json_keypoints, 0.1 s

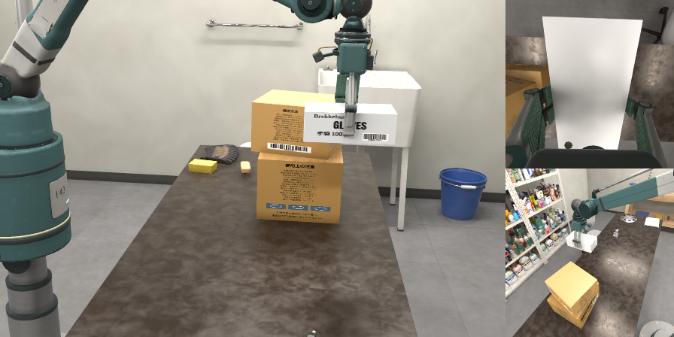R 990 -113 372, 1 0 -100, 3 -100 0, 117. Camera 902 -1610 740, -10 94 -32, 99 11 2
{"arm": {"points": [989.6, -112.5, 492.1, 988.3, -43.9, 372.0, 992.4, -181.3, 372.2]}}

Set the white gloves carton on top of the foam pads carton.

{"arm": {"points": [973.5, -73.6, 525.1, 974.6, -9.7, 405.0, 974.0, -137.7, 405.2]}}
